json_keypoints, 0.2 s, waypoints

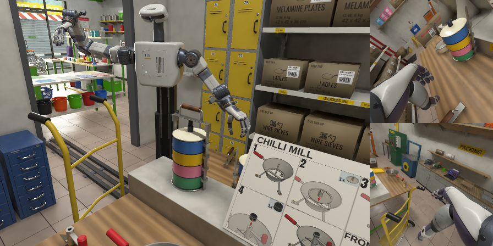R 385 -384 587, 20 36 -91, 98 -4 20, 96, tips 15 -12 123, 21 106 124, 4 106 125, -13 107 122, -28 104 102. L 436 530 200, 6 8 -99, -52 -85 -10, 44, tips 15 -17 124, 21 -76 125, 4 -77 125, -13 -77 122, -28 -79 109. Base. Camera 1531 521 638, -92 -21 -34, -23 97 2
{"right": {"points": [360.7, -427.7, 695.9, 327.8, -381.5, 575.2, 441.4, -386.5, 598.2], "thumb": [15.0, -12.0, 123.1], "index": [21.1, 105.7, 124.2], "middle": [4.0, 106.2, 125.3], "ring": [-12.5, 106.7, 121.6], "little": [-28.1, 104.4, 102.2]}, "left": {"points": [428.2, 520.7, 319.2, 419.0, 503.2, 196.6, 452.4, 557.4, 203.1], "thumb": [14.8, -17.5, 124.0], "index": [21.3, -76.4, 124.9], "middle": [4.3, -76.5, 125.0], "ring": [-12.6, -77.0, 122.0], "little": [-27.8, -79.1, 108.8]}, "base": [0.0, 0.0, 0.000]}

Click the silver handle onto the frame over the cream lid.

{"right": {"points": [360.6, -427.8, 695.4, 327.7, -381.6, 574.8, 441.3, -386.6, 597.6], "index": [21.1, 105.6, 124.3], "middle": [3.9, 106.2, 125.3], "ring": [-12.6, 106.7, 121.6]}, "left": {"points": [374.6, 500.9, 246.2, 368.7, 481.2, 123.6, 387.4, 543.2, 130.0], "thumb": [14.8, -17.6, 124.1], "little": [-27.7, -79.1, 108.8]}}
